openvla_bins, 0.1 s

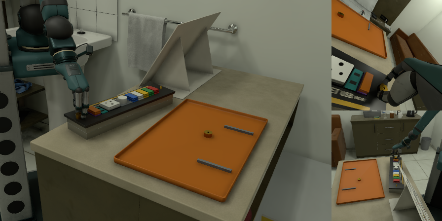R -237 5 919, -5 91 41, 51 37 -77, 7, tips 15 32 124, 18 64 125, 7 43 68. Base. Camera 475, 6 -90 -43

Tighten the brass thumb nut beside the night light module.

128 128 126 128 130 129 0 128 128 128 128 128 128 128 128 126 128 128 128
